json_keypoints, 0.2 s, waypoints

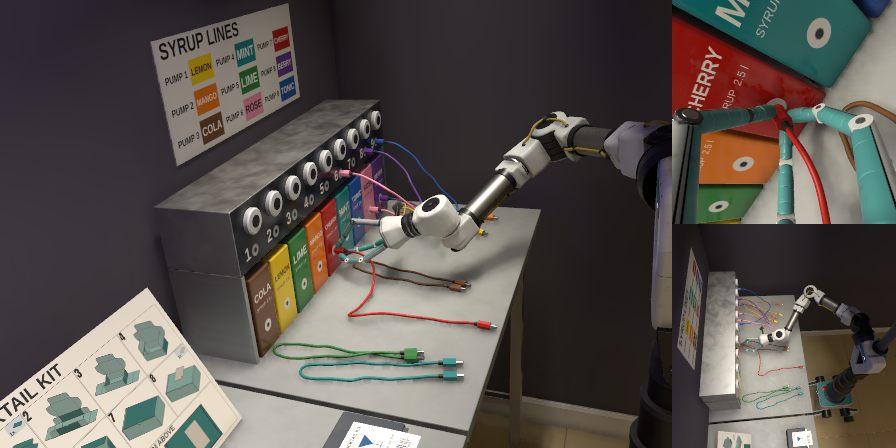R 772 -252 938, 90 -1 -43, -43 1 -90, 10, tips 0 -15 196, 6 6 198, -7 7 197. Base. Camera 128 1101 1681, 40 -82 -41, -91 -39 -10
{"arm": {"points": [663.8, -249.8, 989.9, 778.6, -251.7, 952.0, 765.7, -251.4, 924.8], "thumb": [0.0, -15.4, 196.3], "index": [6.5, 6.3, 197.7], "middle": [-6.7, 7.2, 197.0]}, "base": [0.0, 0.0, 0.000]}

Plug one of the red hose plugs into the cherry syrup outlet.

{"arm": {"points": [677.6, -251.4, 989.1, 800.5, -253.7, 968.2, 771.3, -253.1, 906.8], "thumb": [0.0, 13.0, 184.9], "index": [-35.5, -19.3, 170.0], "middle": [33.5, -18.5, 171.1]}, "base": [0.0, -0.1, 0.000]}
